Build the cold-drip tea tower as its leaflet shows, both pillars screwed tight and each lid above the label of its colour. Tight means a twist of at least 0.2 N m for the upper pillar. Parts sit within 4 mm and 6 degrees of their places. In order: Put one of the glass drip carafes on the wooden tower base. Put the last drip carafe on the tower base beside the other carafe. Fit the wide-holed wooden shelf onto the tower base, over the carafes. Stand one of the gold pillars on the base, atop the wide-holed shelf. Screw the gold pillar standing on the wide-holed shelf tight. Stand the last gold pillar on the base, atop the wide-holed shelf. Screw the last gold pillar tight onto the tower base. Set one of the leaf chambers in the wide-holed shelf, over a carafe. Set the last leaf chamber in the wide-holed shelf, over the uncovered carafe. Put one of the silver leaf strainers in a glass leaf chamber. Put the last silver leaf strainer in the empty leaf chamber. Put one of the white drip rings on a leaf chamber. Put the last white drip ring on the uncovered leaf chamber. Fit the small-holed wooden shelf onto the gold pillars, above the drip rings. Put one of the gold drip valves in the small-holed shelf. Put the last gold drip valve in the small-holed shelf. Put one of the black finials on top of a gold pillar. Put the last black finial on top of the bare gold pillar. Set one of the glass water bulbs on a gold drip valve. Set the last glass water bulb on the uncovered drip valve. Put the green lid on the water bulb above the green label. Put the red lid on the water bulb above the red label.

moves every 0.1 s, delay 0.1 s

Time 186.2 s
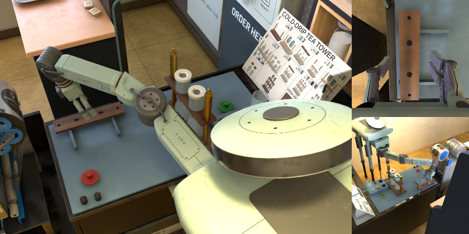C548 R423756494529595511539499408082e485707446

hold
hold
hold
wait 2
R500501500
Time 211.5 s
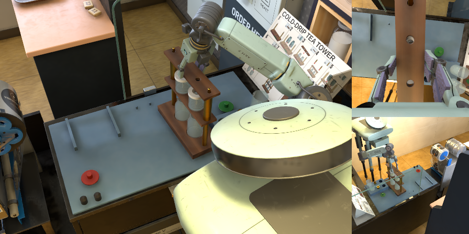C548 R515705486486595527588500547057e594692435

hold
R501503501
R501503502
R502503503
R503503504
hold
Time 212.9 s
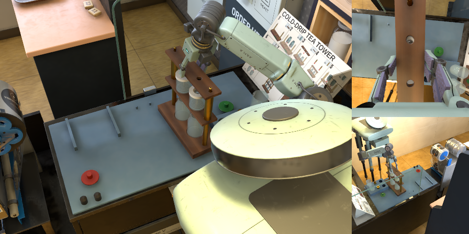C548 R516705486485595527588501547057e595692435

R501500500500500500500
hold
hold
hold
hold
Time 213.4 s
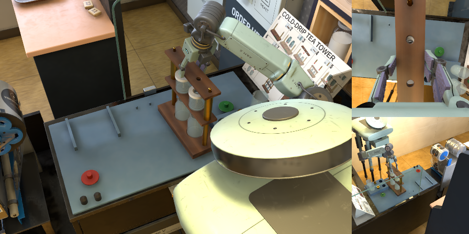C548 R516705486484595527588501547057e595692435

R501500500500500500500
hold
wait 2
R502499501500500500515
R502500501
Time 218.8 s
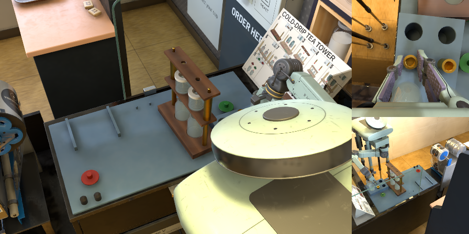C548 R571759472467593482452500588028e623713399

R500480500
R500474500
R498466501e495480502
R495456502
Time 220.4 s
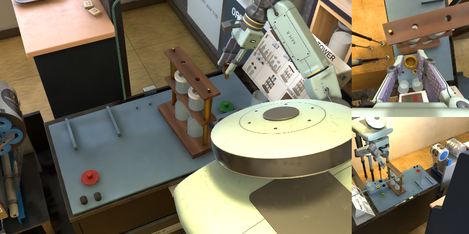C548 R541692478465593492476500597028e604690422

R453481494e475492523
R460493494
R472504497
R486512499
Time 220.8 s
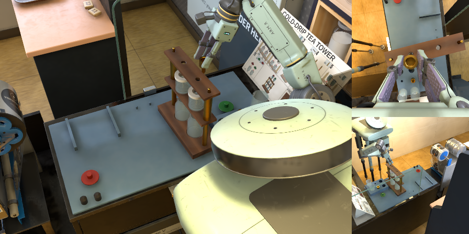C548 R523686476465593492476500597028e594687432

R497512500
hold
hold
hold
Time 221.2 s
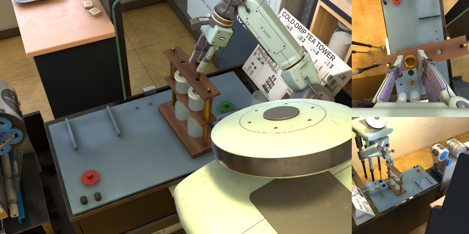C548 R521689476464593492476500597028e594689433

R500500500
R500502500
R500504500
R500505500
R500505500
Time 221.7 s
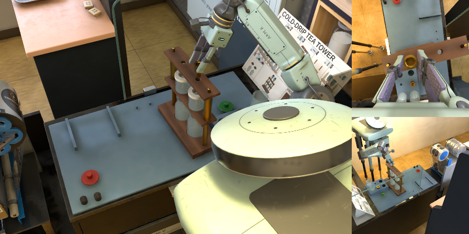C548 R521690476465593492476500597028e594690433

R500505500
R500505500
R500505500
R500505500
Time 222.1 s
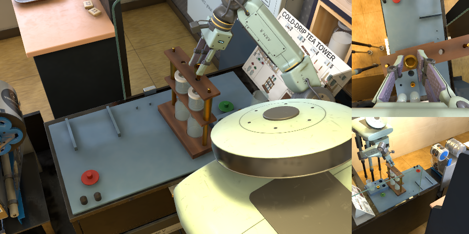C548 R521692476465593492476500597028e595691434

R500505500
R500505500
R500505500
R501505500
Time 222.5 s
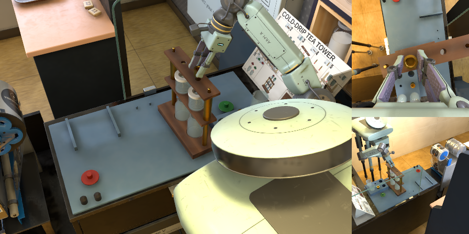C548 R521695476464593492476500597028e596693434

R501505500
R500505500
R500505500
R500505500
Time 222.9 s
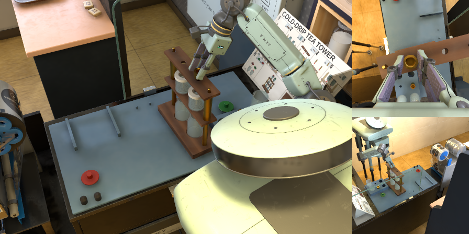C548 R521697476464593492476500597028e597694433

R500505500
R500505500
R500504500
hold
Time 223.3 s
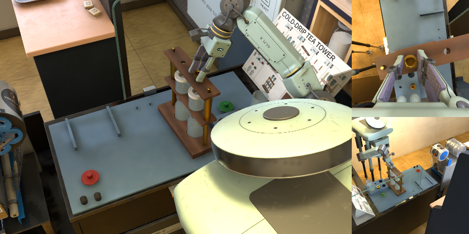C548 R521699476464593492476500597028e598695433

R500503500499500500500
hold
R500500500500500500500
R500498500
hold
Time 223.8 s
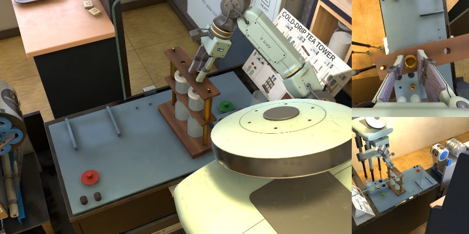C548 R521699476464593491476500597028e598695434

hold
R500500500
hold
R500500500500500500526
R500499500
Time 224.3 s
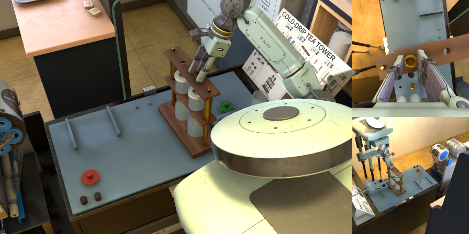C548 R521699476464593492476500597028e598695433

hold
R500499500
hold
hold
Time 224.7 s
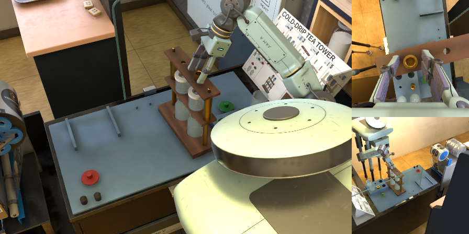C548 R521698476464593492476500597053e598695434

hold
R505498501
R512496503
R519494504
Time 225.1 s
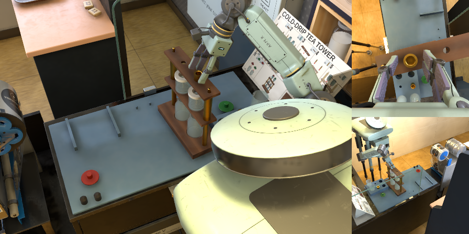C548 R522698476464593492476500597054e598695433

R523494506e506494490
R525502508e510493485
R526514508500499499500e512501487
R527529510500496498500e515506486
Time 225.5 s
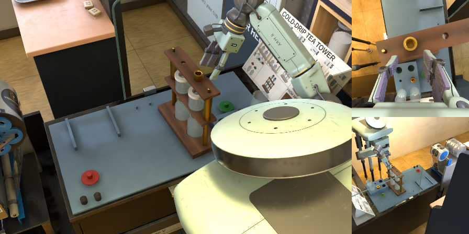C548 R532697479464593491476500597054e601694429

R528539512501494497500e515510487
R529543512501493497500e515507485
R529544511501493497500e513510488
R529545512501493496500e512511489
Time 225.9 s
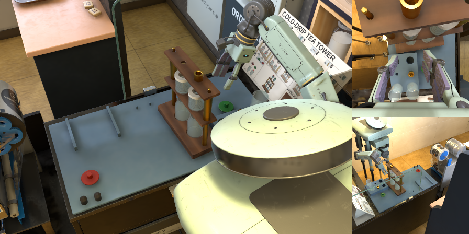C548 R544713483468594489468500595054e606697424

R528545512502493496500e510508490
R528544512502493497500e510511492
R529544511502493497500e509516495
R525544510502494497500e507510494
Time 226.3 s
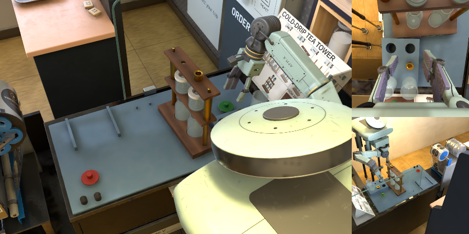C548 R555732488473596488458500591054e611702420

R522543509502495497500e506507494
R515535506501497498500e505508496
R507525503
R502513501
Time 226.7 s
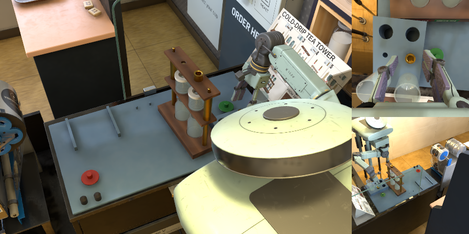C548 R563748491477597487453500588054e614706418

R501504500
hold
R500500500
R499499500500499500500
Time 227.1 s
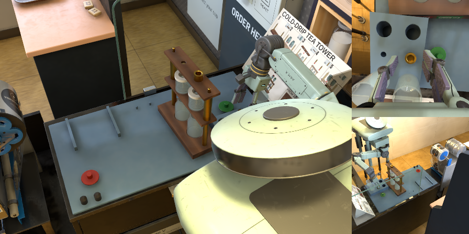C548 R564750491477597488453500588054e614708418

hold
R500503500
R500511500
R499518500
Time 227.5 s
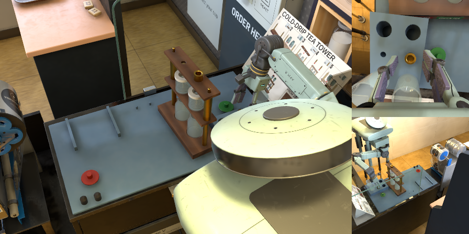C548 R563751491477597488452500588054e614708418

R499522500
R499519500
R500512500
hold
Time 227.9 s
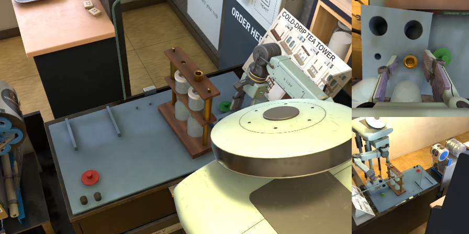C548 R563759491477597487452500588054e615712418

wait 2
R500499500500500500467
hold
R500500500
hold
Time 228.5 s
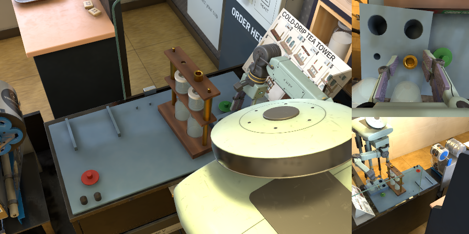C548 R563759491477597488452500588051e615712418

hold
hold
hold
hold
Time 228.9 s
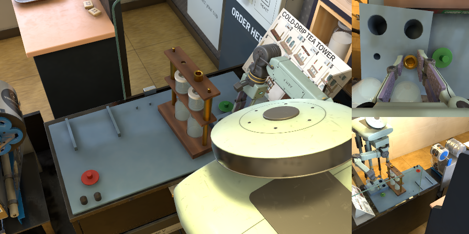C548 R563759491477597488452500588029e615712418

R500500500500500500492
hold
Re500496498
Re499488497
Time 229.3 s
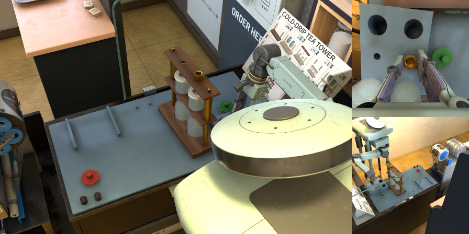C548 R563759491477597487452500588028e615712418

Re498481496
Re497479496
R500494500
R500486500
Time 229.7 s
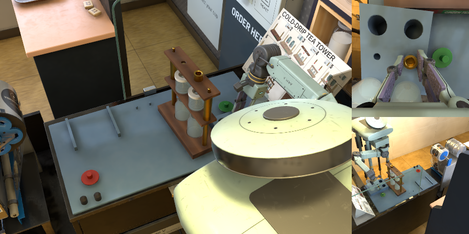C548 R563759491477597487452500588028e614706417

R500476500
R499470500e495483499
R493463500500504500500
R486456501500509500500
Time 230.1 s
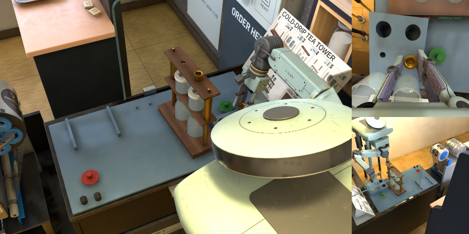C548 R563749491477597488452500588028e613701416

R480451501500517500500e491482502
R476450501500523500500e492488504
R475449502500526500500e492494508
R473449503500527500500e491497513
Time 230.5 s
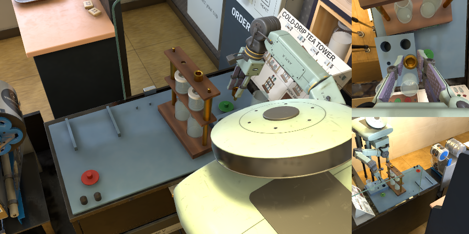C548 R554729492475597495477500597028e609693417

R473450503500527500500e488499517
R472449502500528501500e485497520
R473451502500527501500e481495522
R471450502500528500500e476492524
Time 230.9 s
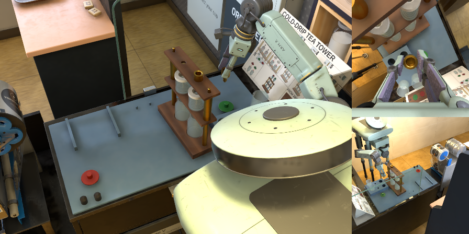C548 R543707493475597505517500599028e604692423

R468454503500527500500e470489526
R464457503500527500500e465488527
R458467503500527500500e464484522
R452477503500526500500e464482518
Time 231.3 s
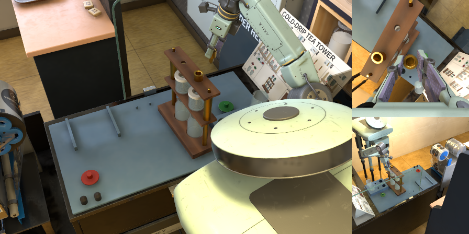C548 R529689494479597513553500585028e593687434

R453491503500519500500e469486513
R457502503501512500500
R472510503501506500500
R488513501
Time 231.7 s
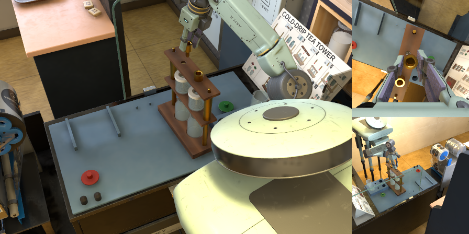C548 R511686495483597518572499570028e579681440

R499511500500500501500
hold
hold
hold
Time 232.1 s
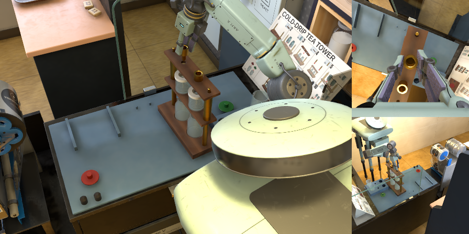C548 R510689495483597519572499569028e579683441

hold
R500502501
R500504501
R500505501
R500505500
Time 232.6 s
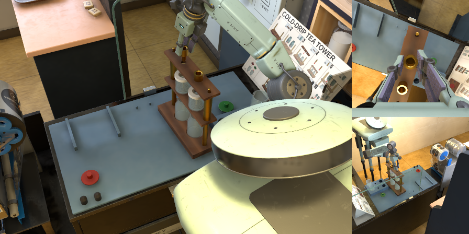C548 R510691496483597519572499569028e580683441

R500505500
R500505500
R500505500
R500505500
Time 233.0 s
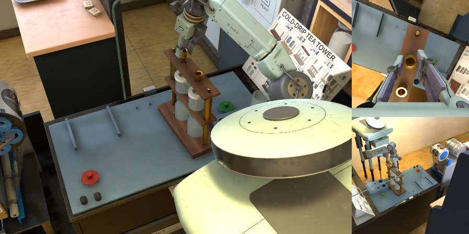C548 R510693496483597519572499569028e581684441

R500505500
R500505500
R500505500
R500505500
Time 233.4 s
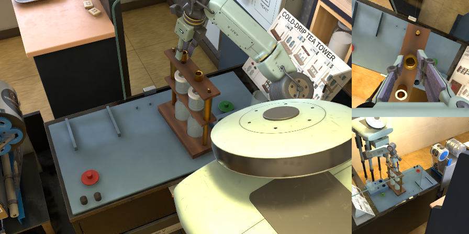C548 R509695496483597519572499569028e581686441

R501505500
R501505500
R500506500
R499506500
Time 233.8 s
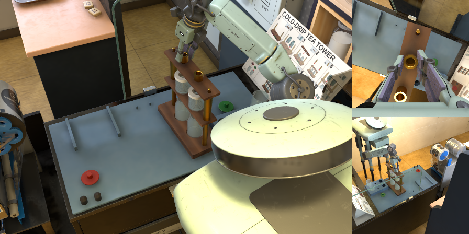C548 R510697496483597519572499569028e582687442

R500505500
R500504500
R500503500
hold
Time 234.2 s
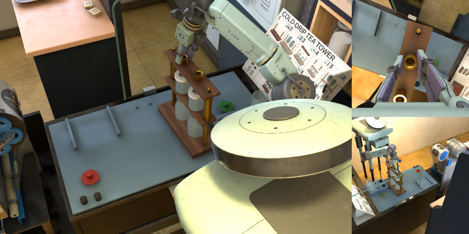C548 R510699496483597519572499569028e583688442

hold
R500500500
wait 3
R500500500500500500518
hold
hold
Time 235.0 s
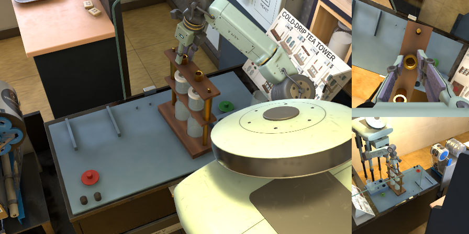C548 R510699496483597519572499569029e583688442

hold
hold
hold
R500499500
R501492498
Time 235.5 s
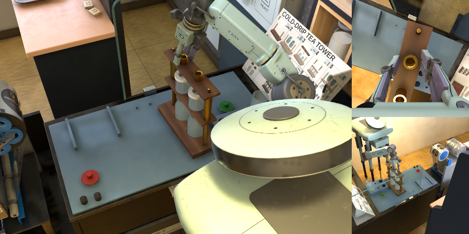C548 R510699496483597519572499569046e583688442

R503485496
R504478495
R503475494500501501500
R496480490
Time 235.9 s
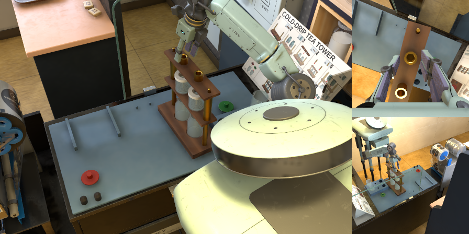C548 R511694495483597519572499569046e582685441

R487488483500502500500
R476495472500505500500
R469499463501509500500e492495501
R465501457501511501500e489496505
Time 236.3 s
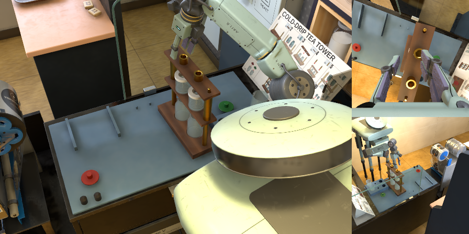C548 R506688488483597519575500566046e580681439

R463502456501513501500e487491501
R463506456501514501500
R463511455501514501500e484484496
R464518457501514502500e481491503
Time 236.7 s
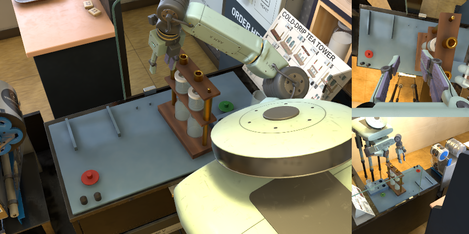C548 R491689470486596525586499552046e575676439

R466523460501514502500e476498511
R468529462501514501500e472501514
R470533464501514501500e470502514
R471536465501514501500e467503513
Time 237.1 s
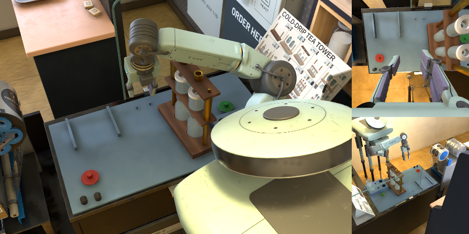C548 R476698453491595530594499533046e565674442

R472538466501514501500e463503513
R472539466501514501500e459503512
R472539467501514501500e455503510
R473539467501514501500e449510511
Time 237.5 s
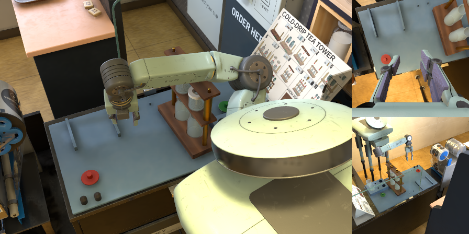C548 R464714439496594533599499513046e550675447

R473539466501515500500e441520514
R473539466501515500500e439519508
R473540467501514500500e441520503
R474542468502513501500e443520499
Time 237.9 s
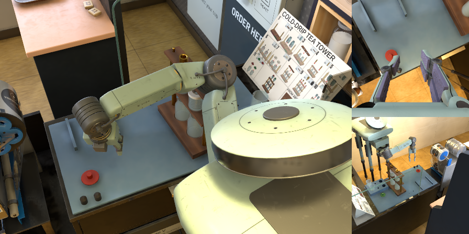C548 R453730425504593535600499492046e527680451

R477544471501512501500e450518495
R481547477501510500500e459516494
R486546484500507500500
R492537491
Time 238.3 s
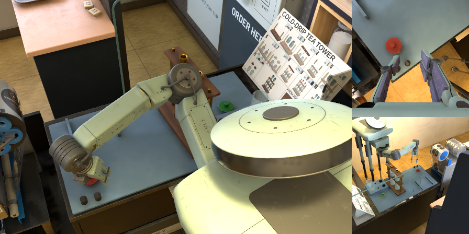C548 R443748413510592537597499475046e505688449

R497525496
R500512499
R500503500500500501500
hold
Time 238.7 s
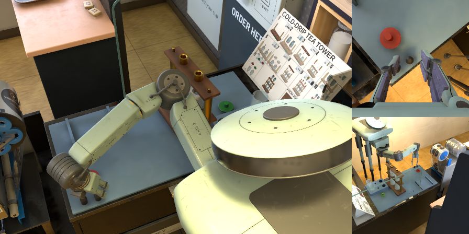C548 R441760411511592536596499472046e500692449

hold
R499508501499500500494
R499517502
R499523501
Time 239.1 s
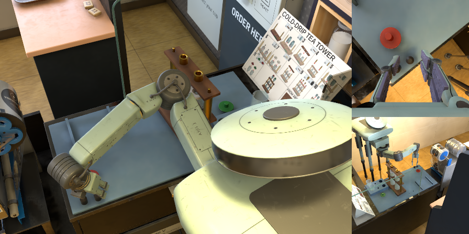C548 R441761411511593536596500472046e500692450

R500522500
R500514500
hold
hold
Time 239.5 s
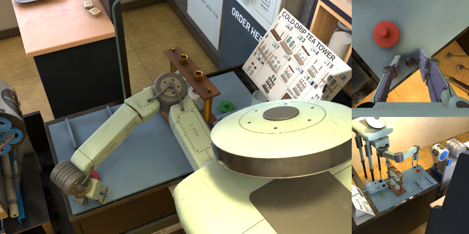C548 R440769412511593536596499472040e498696450

R500500500
R500500500500500501473
hold
R500500500500500500500
hold
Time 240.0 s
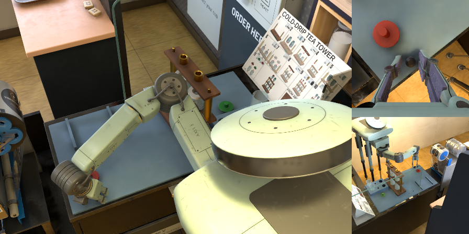C548 R440769412510593536596500472034e499696451

hold
hold
hold
hold
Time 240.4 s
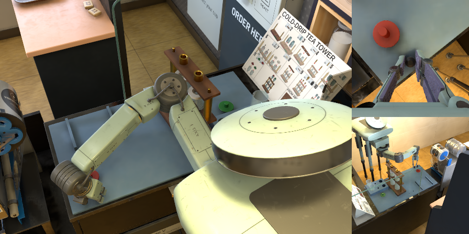C548 R440769412511593536596500472021e498696451

R500499500500500500490
R500492500
R500482500
R500467501
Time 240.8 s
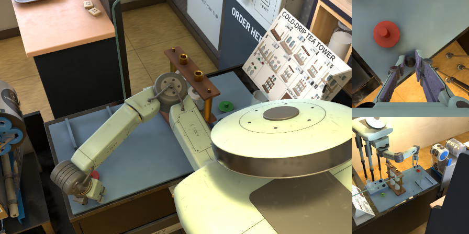C548 R440768412511593536596500472021e499696450

R500454503500499500500
R498447509500497500500e514481497
R497447516500496500500e515484498
R496450524500495499500e517486499
